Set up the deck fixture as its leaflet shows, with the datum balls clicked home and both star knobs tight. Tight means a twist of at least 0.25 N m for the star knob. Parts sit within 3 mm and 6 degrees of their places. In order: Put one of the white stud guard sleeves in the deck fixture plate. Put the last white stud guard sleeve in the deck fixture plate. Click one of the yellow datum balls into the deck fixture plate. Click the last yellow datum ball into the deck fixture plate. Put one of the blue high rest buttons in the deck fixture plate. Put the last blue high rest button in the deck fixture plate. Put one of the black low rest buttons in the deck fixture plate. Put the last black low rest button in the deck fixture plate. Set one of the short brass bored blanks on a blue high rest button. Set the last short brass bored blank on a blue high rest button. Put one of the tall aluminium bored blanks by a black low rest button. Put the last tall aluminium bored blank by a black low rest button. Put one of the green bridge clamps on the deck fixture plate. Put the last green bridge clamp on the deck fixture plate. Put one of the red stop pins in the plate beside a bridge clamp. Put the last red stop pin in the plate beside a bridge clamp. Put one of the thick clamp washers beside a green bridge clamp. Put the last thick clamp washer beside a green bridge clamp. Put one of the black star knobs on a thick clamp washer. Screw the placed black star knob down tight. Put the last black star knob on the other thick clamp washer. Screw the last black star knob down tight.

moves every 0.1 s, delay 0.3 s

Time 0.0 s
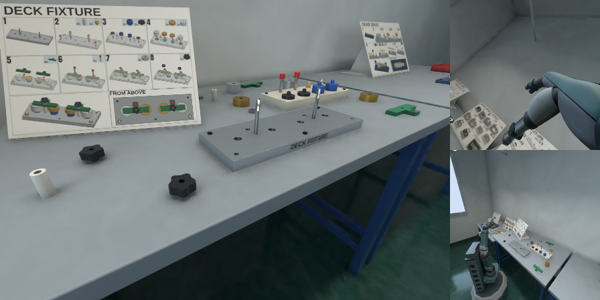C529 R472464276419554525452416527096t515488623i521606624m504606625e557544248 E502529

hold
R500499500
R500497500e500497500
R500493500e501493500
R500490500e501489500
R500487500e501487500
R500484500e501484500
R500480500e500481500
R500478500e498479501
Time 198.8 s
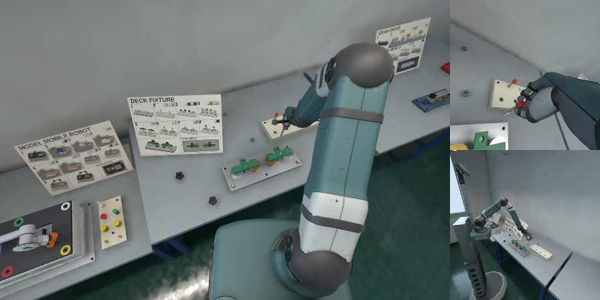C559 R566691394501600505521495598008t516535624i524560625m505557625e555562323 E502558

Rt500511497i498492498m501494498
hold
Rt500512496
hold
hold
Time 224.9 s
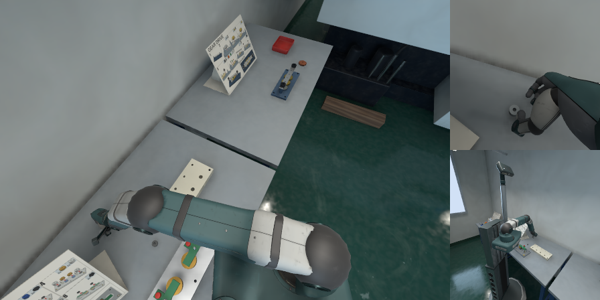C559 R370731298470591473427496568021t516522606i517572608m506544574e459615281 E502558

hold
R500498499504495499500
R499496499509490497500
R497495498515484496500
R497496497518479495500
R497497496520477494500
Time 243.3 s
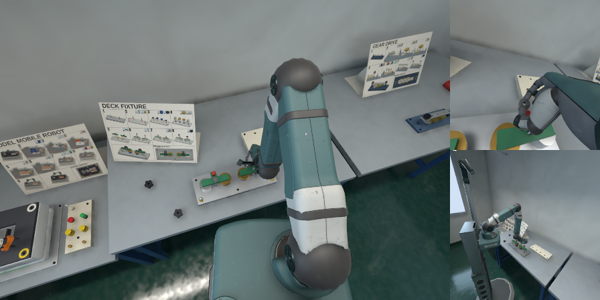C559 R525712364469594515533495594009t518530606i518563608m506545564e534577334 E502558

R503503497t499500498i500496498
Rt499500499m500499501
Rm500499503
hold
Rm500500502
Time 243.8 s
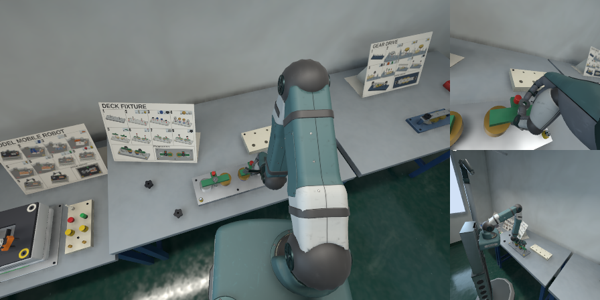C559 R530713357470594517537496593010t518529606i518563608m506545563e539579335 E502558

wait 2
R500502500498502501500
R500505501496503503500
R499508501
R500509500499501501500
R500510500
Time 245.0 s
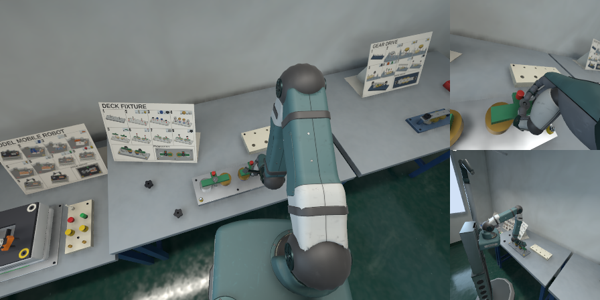C559 R530718358467593514540500592010t517529606i518562608m506544566e539583337 E502558

hold
Ri501498499m500500501
Ri500499500
Rt500499500i500501500m500500499
Rt500497501i500502500m500500499
Ri500502500
Rt500499500
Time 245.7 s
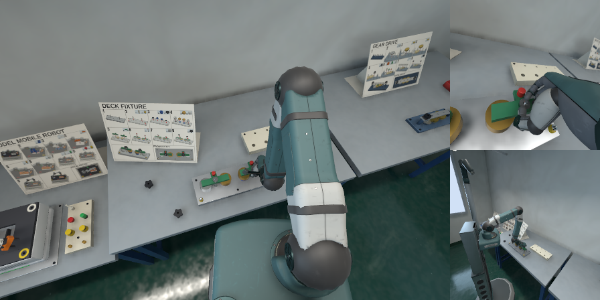C559 R530720358467593514540500592010t517529606i518562608m506544567e539585338 E502558

Rt499497500i499503500
R500494500t499496500
R500488500t499499500i499503500
R497487500500499500500t500501500i499503500m500499503
R494490500500497499500i500502500m500499505
R494494499m500500506
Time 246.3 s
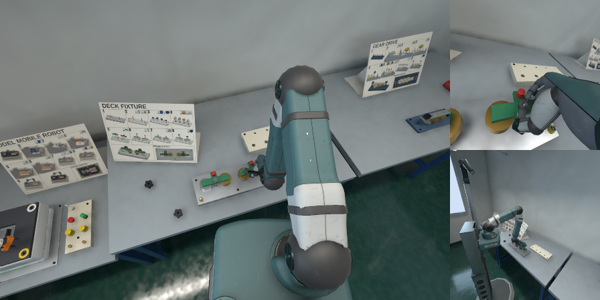C559 R530718357467593514540500592017t516524606i517567608m506544566e539584337 E502558

Rm500500505
Rm500500504
hold
hold
Rt501498504i500504505m500500504
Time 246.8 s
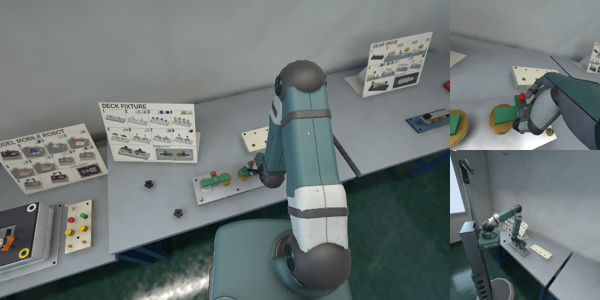C559 R528715357468594513537500593016t516525606i517569608m506544572e537579335 E502558

Rt501488513i500515514m499501520
Rt501475517i502528516m498522542
Rt499469512i504528511m500555545
R499505502t499474504i504529506m501554530
Rt499485500i505513499m502540510
Rt499494499i504505499m501519500
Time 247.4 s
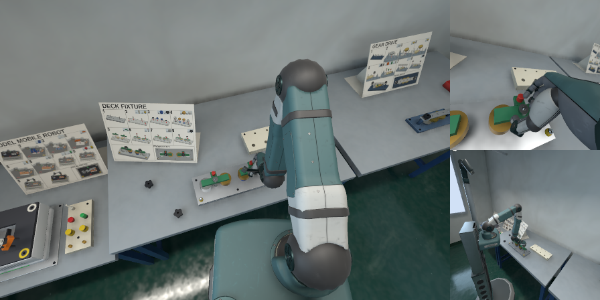C558 R529713358468594514538499593043t518508622i518581624m505552607e537579336 E502558

hold
Rt499499500
R495499500500498500500t499515502i500489501m500489500
R486496499500495499500t499517501i500488501
R474494498500490498500i500488500m500488500
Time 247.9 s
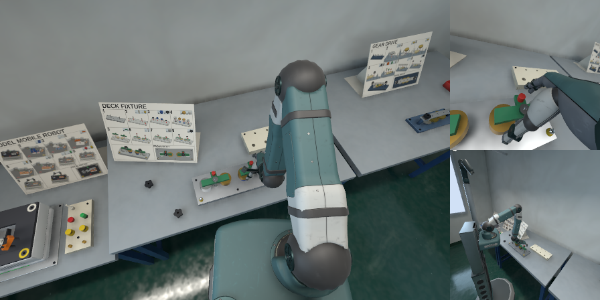C559 R528715358468594513537500593096t516488623i524605625m506605625e537579336 E502558

R461494497500485496500t500509500i500490500m500488500
R452495497500481496500t500506500i500489500m500488500
R447496496500480496500t500508500i500490500m500489500
R445497495500480496500t500505500i500496500m500495500
R445498494501480496500t500504500i500497500m500497500
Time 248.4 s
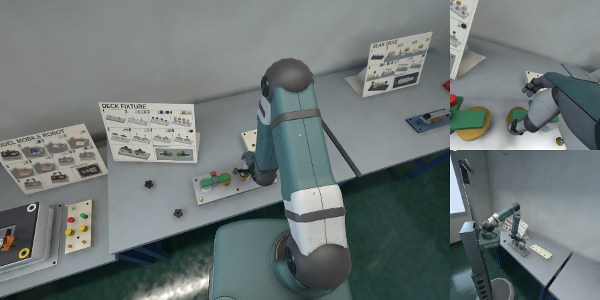C559 R515713357470595507520499598067t515506624i524588626m506589626e529577333 E502558

R444499494501480496500t500503500i500498500m500498500
R444499495501481496500t500501500i500499500m500499500
R445500495501482496500t500503500i500498500m500498500
R445501494501482496500t501499500i500500499m500500499
R444501493502483496500
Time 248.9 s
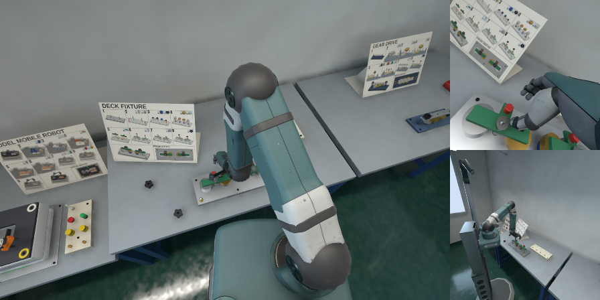C559 R487712354477597499483497599051t515514624i524580626m506580626e510574326 E502558

R444502494502483497500i500501500m500501500
R446503494502484497500
R446503493502485497500
R446503493502485497500
R446505493503485497500
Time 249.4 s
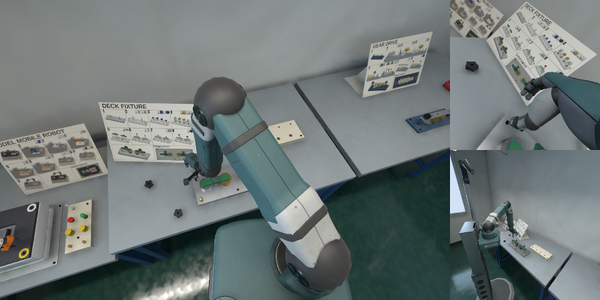C559 R459713352486599496453497588052t515514624i524580625m506580625e496575318 E502558

R446506494503486497500
R447507494503487497500
R448509494503487497500
R450512493503488498500
R457514494502490498500
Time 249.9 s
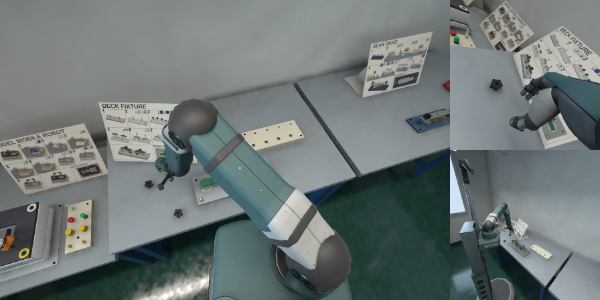C559 R430715350494600497430498572052t515513624i524580625m506580625e483582311 E502558

R471514496502494499500
R485512498501497500500
R494506499
hold
hold
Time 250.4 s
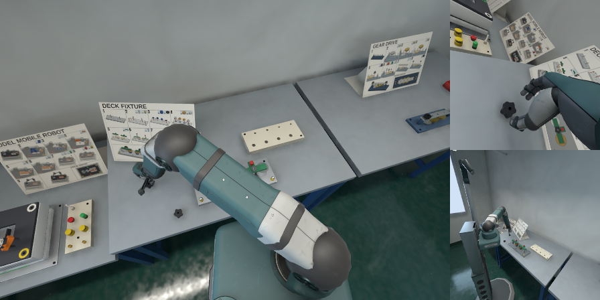C559 R409722348499600501419499558052t515513624i524580625m506580625e474594307 E502558

hold
hold
R501506499
R501513498
R501518497500499500500
R500519498t500505500i500495500m500495500
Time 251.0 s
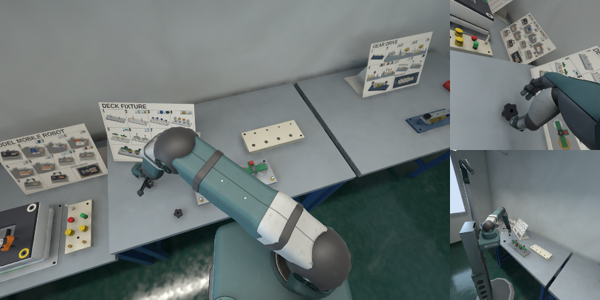C559 R408723348499600501419499558052t515513624i524580625m506580625e473597306 E502558

R501516499
R501511500t500505500i500495500m500495500
R500505500t500504500i500495500m500495500
Rt500504500i500495500m500495500
Rt500504500i500495500m500495500
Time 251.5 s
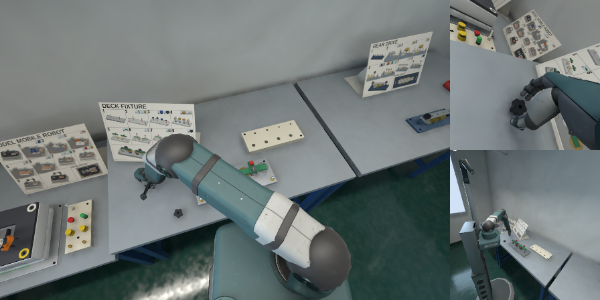C559 R409732347499600501418499557046t515516624i524577625m506577625e472604307 E502558

R501500500t500504500i500495500m500495500
Rt500504500i500495500m500495500
Rt499504500i500495500m500495500
Rt499500500i500494500m501500500
Rt500501500i500499500m500499500
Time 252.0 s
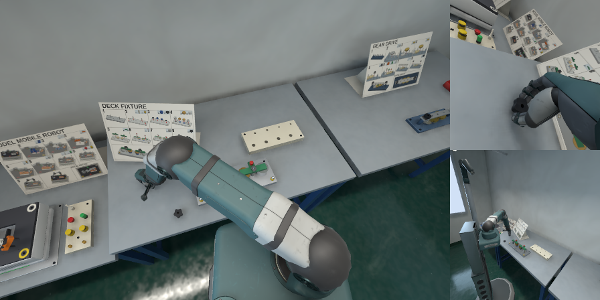C559 R409733347499600501418499557033t516522624i524570625m506570625e472605307 E502558

Rt501512497i499495498m500494498
Rt502522494i498492497m499490496
Rt502522494i498491497
Rt502521494i499490497m500490496
hold
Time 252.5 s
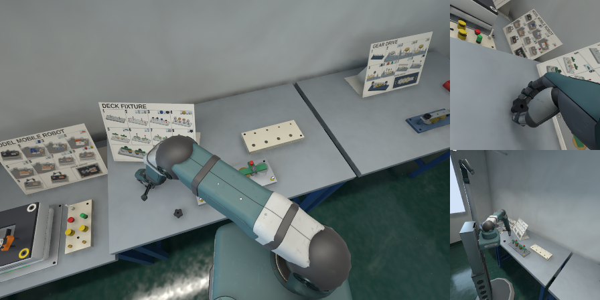C559 R409733347499600501418499557028t515523625i524565626m506567626e472605307 E502558

hold
R504491500
R510482500500501500500
R523476500500503501500
R537475499500504500500
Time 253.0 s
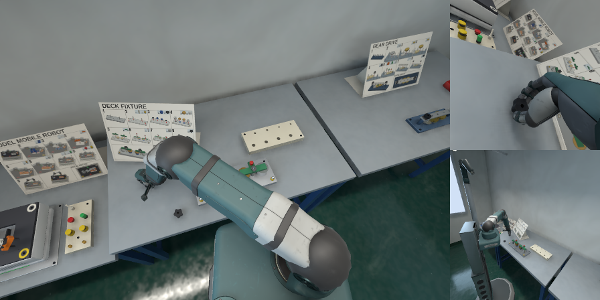C559 R409733347499600501418499557026t515525624i525565625m507566625e472605307 E502558

R545476500500505500500t503522494i498490497m499489496
R547479500500505500500t503525493i497488497m499488496
R549481500500506499500t503527491i497487496m499487495
R550481500499506499500t503528490i497486495m500486494
R550482500499507499500
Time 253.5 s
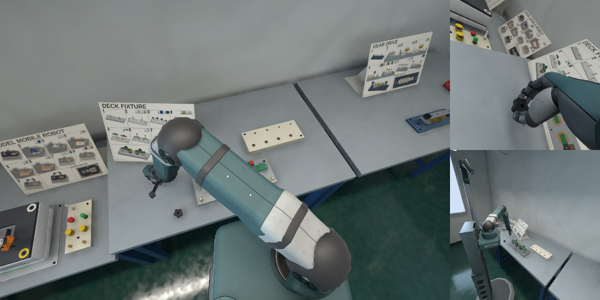C559 R423722346498600501422498562026t515525624i525565625m507566625e477589308 E502558

R550484500500508500500
R551485501500508500500
R551485501500508499500
R552487501499509499500
R552488500499510499500
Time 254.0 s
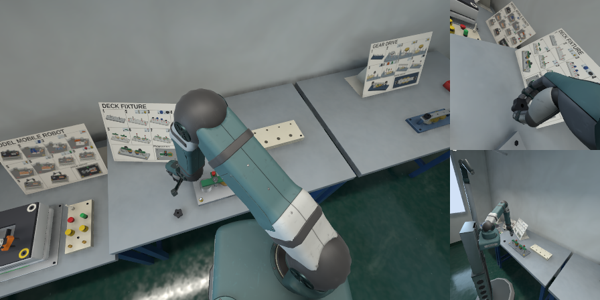C559 R449712345498600502430497571025t516526624i524565625m507566625e488574311 E502558

R551491500500510499500
R549494501500510499500
R538500501500508499500
R525505502500505500500
R513505501500503500500
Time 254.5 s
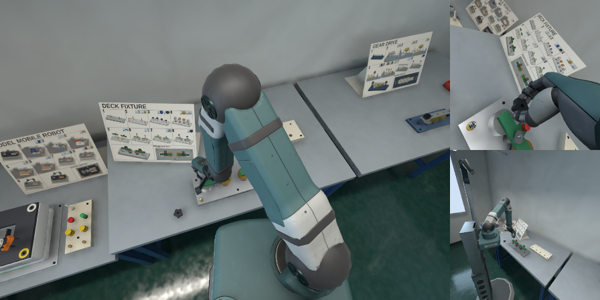C559 R476705344499600501443498582025t516526624i524565625m507566625e502565314 E502558

hold
hold
hold
hold
hold
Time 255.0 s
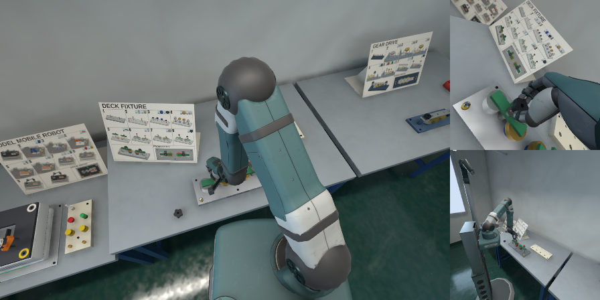C559 R487706344499600502451498587025t516526624i524565625m507566625e507566318 E502558

hold
R500502500501498499500
R500505500501496498500
R499507500501497498500
R499507500501498499500
R500507500
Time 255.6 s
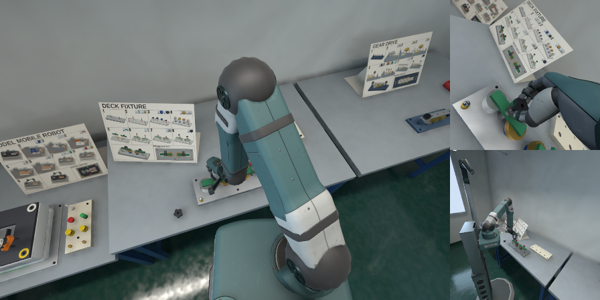C559 R487706344500600502450498586025t516526624i524565625m507566625e507566318 E502558

R501507499
R501505500
hold
hold
hold
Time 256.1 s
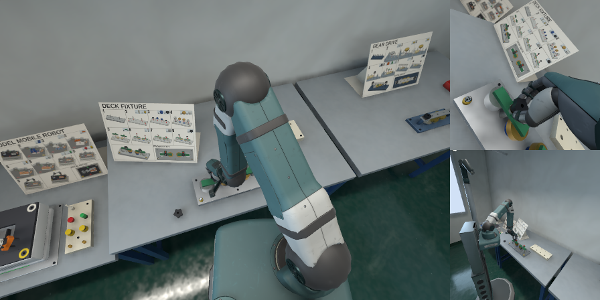C559 R487710344501600503447498585025t516526624i524566625m507566625e505570320 E502558

hold
R500500500499500500500t501521494i499489497m499490496
R499500501498501499500t500507498i500496499m500496499
R499500502498501499500t500499500i500501500m500501500
R498500503498501500500t500497500i499504500m501503500
R498500504498501500500t500496500i499506500m500506500
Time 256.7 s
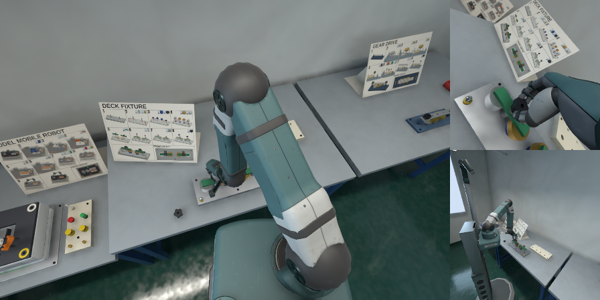C559 R487710344502600502447499585025t516525624i524565625m506566625e505570320 E502558

R498500505498501500500t500486499i500517500m500516500
R498501504498501499500t500482499i500518500m500518500
R498501504498501499500t499483499m500513500
R498500503498501500500t499494500i500506500
R498500503498501500500t499502500
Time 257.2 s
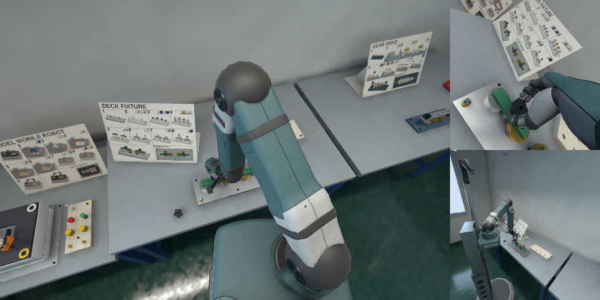C559 R486710346502600498449503586048t516514624i524577625m507577625e505569320 E502558

R498501503498501499500
R497501504
R489501503499498500500
R481500502499496500500t500501501
R480500507500497500500t501503501
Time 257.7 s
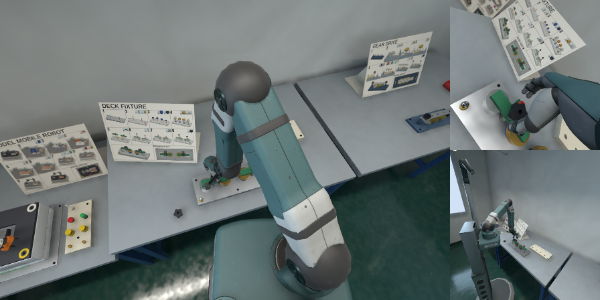C559 R485711348503600495450506586065t515506624i524587625m507586625e506569320 E502558

R483500514t502506501
R491500519t501509501
R500500521500502500500t498511501
R510500518500504500500t494510500
R516500513500505500500t491506500
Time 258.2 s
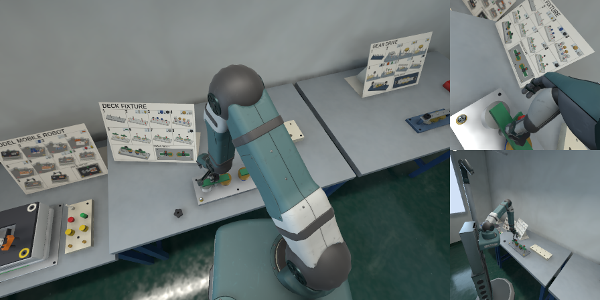C559 R478711352504600494447507584071t519501624i524587625m507586625e503570319 E502558

R520500504501504500500t491501499
R520500495501503500500t492498499
R516501487t494495499
R509501482t497492500
R501501480500497500500t500490500
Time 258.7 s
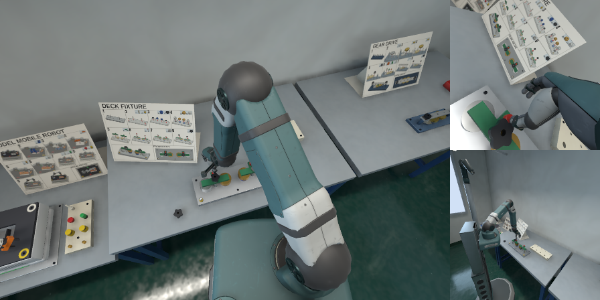C559 R484711358503600494453507588056t515516624i524587625m507586625e507570321 E502558

R492501481500496500500t503489500
R485500486500495500500t507491500
R480500493500495500500t510496501
R480500504500496500500t511500501
R483500512t509504501
